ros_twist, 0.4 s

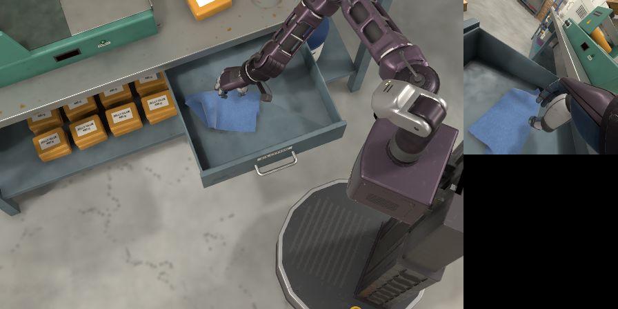R 497 -144 822, 1 0 -100, 91 41 0, 27, tips 13 20 104, 17 59 106, 4 59 105, -10 59 102, -23 61 92. Camera 147 504 2571, 15 -27 -95, -91 -41 -3

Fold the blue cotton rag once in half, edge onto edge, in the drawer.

twist: {linear: {x: -0.056, y: -0.020, z: 0.024}, angular: {x: 0.01, y: 0.00, z: 0.39}}
gripper: {position: 0.027}
thumb: {thumb_x: 0.000, thumb_y: 0.000, thumb_z: 0.000}
index: {index_x: 0.000, index_y: 0.000, index_z: 0.000}
middle: {middle_x: 0.000, middle_y: 0.000, middle_z: 0.000}
ring: {ring_x: 0.000, ring_y: 0.000, ring_z: 0.000}
little: {little_x: 0.000, little_y: 0.000, little_z: 0.000}
